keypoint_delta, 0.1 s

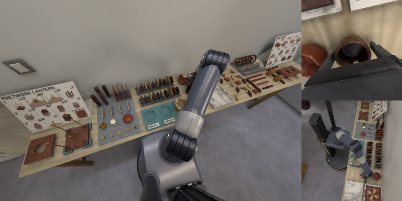R 373 727 588, 0 100 0, 42 0 -91, 110. Base. Head -12 57. Camera 1564, 0 84 54, 100 0 0

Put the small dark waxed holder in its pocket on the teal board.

R499500500517500463484499536 B500500500
